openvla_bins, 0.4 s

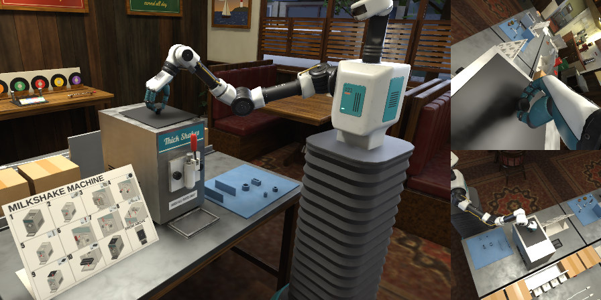R -267 -171 1306, -13 86 50, -70 28 -65, 28, tips 15 24 124, 23 67 125, 6 67 125, -10 43 56, -22 42 51. Base. Camera 759, 3 -93 -36

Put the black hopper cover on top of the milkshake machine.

128 132 122 128 128 128 34 128 128 128 128 128 128 128 128 128 128 128 128 128 128 128 128 128 128
